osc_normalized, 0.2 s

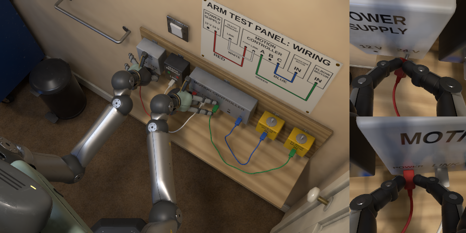R 699 146 136, 68 8 -73, 18 -98 5, 9, tips 0 -12 144, 23 102 130, 0 15 147, -23 101 130. L 664 333 137, 66 20 -73, 23 -97 -6, 0, tips 0 2 139, 23 -103 128, 0 -15 147, -23 -103 128. Base. Camera 226 -325 1395, 26 33 -91, 71 -70 -5

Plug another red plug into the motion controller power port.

[0.000, 0.000, 0.000, 0.000, 0.000, 0.000, 1.00, 0.000, 0.000, 0.000, 0.000, 0.000, 0.000, 0.000, 0.000, 0.000, 0.000, 0.000, 0.000, 0.017, 0.006, 0.010, 0.000, 0.000, 0.000, 1.00, 0.000, 0.000, 0.000, 0.000, 0.000, 0.000, 0.000, 0.000, 0.000, 0.000, 0.000, 0.000, 0.000, 0.000, 0.000]
